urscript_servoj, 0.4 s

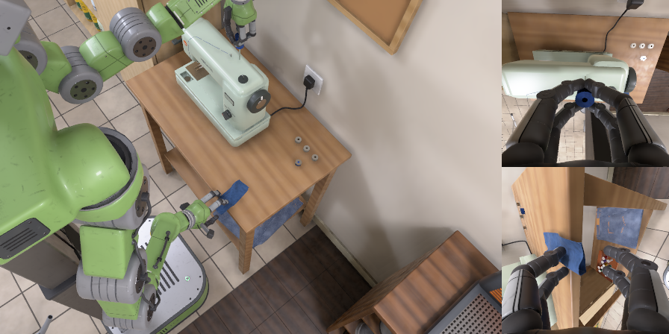R joints -46 -38 16 80 108 37 77, 338 -103 527, 74 9 -66, -66 -8 -75, 55, tips 18 -36 147, 18 35 147, -18 36 147, -18 -36 147. L joints -4 30 60 20 123 144 -142, 631 160 905, 0 0 -100, 1 -100 0, 0, tips 19 5 147, 18 -8 147, -18 -7 147, -18 6 146. Torso joints 821. Camera 84 -542 1831, 30 33 -89, 79 -62 3
servoj([-0.8010, -0.6698, 0.2719, 1.3985, 1.8802, 0.6498, 1.3484]) # right
rq_move(143) # right
set_thumb([0.018, -0.036, 0.147]) # right
set_index([0.018, 0.035, 0.147]) # right
set_middle([-0.018, 0.036, 0.147]) # right
set_ring([-0.018, -0.036, 0.147]) # right
servoj([-0.0679, 0.5303, 1.0502, 0.3532, 2.1507, 2.5091, -2.4869]) # left
rq_move(255) # left
set_thumb([0.019, 0.005, 0.147]) # left
set_index([0.018, -0.008, 0.147]) # left
set_middle([-0.018, -0.007, 0.147]) # left
set_ring([-0.018, 0.006, 0.146]) # left
set_torso([0.821])

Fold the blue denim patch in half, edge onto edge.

servoj([-0.8100, -0.6712, 0.2392, 1.4327, 1.7435, 0.6568, 1.4674]) # right
rq_move(170) # right
set_thumb([0.018, -0.035, 0.147]) # right
set_index([0.018, 0.021, 0.147]) # right
set_middle([-0.018, 0.021, 0.147]) # right
set_ring([-0.018, -0.021, 0.147]) # right
servoj([-0.0678, 0.5291, 1.0527, 0.3528, 2.1498, 2.5102, -2.4878]) # left
set_thumb([0.019, 0.000, 0.145]) # left
set_index([0.018, 0.000, 0.144]) # left
set_middle([-0.018, 0.000, 0.144]) # left
set_ring([-0.018, 0.000, 0.144]) # left
